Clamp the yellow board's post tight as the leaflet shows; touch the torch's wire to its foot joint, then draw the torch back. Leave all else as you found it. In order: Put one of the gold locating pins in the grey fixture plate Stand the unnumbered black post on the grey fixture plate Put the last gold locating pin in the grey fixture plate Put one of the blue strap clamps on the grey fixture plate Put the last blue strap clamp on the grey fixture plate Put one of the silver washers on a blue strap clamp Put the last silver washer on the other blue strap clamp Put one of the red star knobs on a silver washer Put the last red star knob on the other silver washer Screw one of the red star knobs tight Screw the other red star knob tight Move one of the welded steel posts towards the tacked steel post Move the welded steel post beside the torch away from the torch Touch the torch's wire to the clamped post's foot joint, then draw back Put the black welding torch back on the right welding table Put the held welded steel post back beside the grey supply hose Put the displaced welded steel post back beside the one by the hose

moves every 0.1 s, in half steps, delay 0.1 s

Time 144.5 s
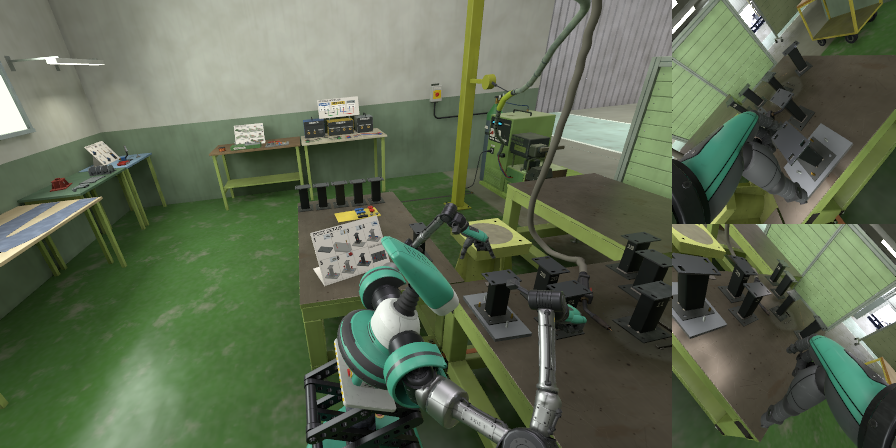C527 R636684418509599505588490546071t515488623i516605624m506543574r490540566l479539560e583694346 L623685522510599497403510523071t515512623i515396624m506456574r490460566l479461560e565704573

B430509500
B428510500
B425510500
B423510501
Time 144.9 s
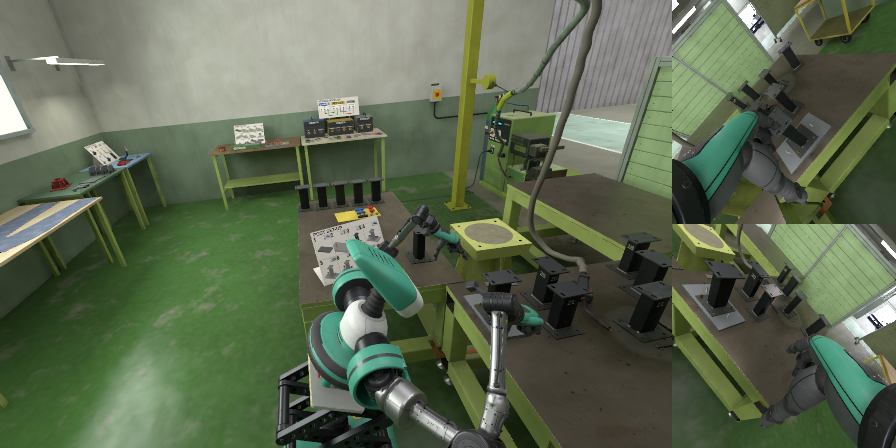C527 R608684418509599505588490546071t515488623i516605624m506543574r490540566l479539560e556694346 L595684523510599497403510523071t515512623i515396624m506456574r490460566l479461560e537704573

B422510500
B422511500
B421511500
B422510501
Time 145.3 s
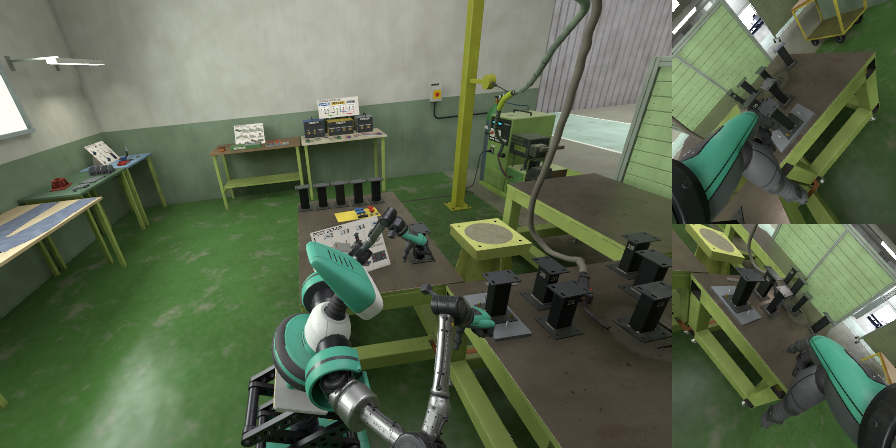C527 R573684419509599505588490546071t515488623i516605624m506543574r490540566l479539560e516694347 L560684523510599498403510523071t515512623i515396624m506456574r490460566l479461560e498704574

B423510501
L499498498 B425510500
B428510500
B431509500
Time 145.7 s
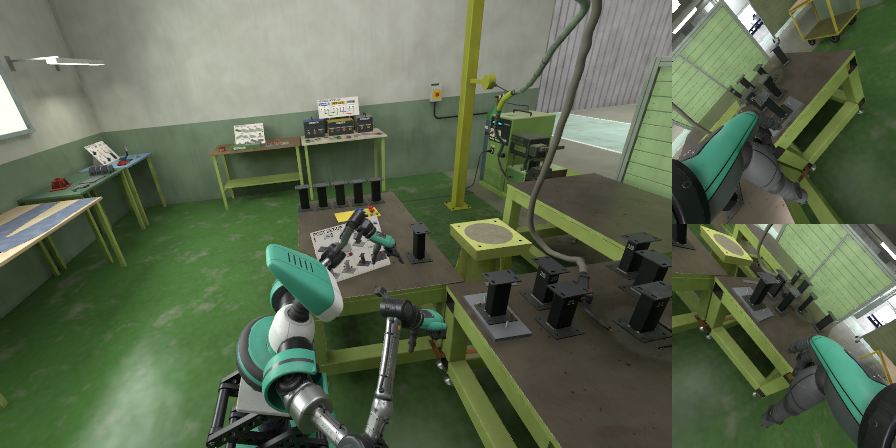C527 R542683419509599505588490546071t515488623i516605624m506543574r490540566l479539560e486694347 L529684523510599498403510522071t515512623i515396624m506456574r490460566l479461560e467704574

B435509500
B438508500
B443508500
B448507501
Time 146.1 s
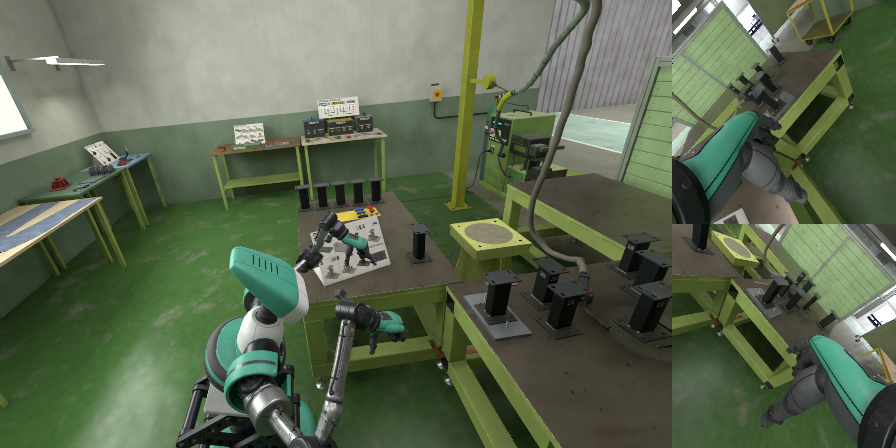C527 R519683419509599505588490546071t515488623i516605624m506543574r490540566l479539560e467694347 L505684523510599498403510522071t515512623i515396624m506456574r490460566l479461560e448704574

B455506500
B460505500
B466505500
B473504500
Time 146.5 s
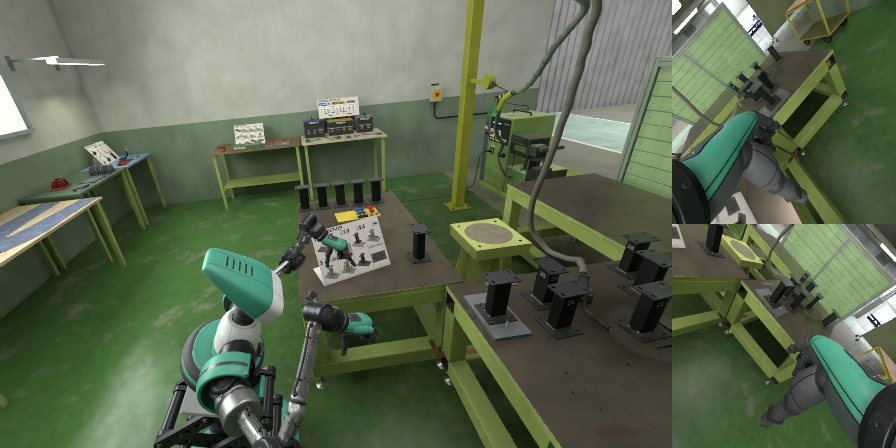C527 R500683419509599505588490546071t515488623i516605624m506543574r490540566l479539560e447694347 L486684524510599498403511522071t515512623i515396624m506456574r490460566l479461560e428704574

B480503500
B487502500
B493501500
B498502500
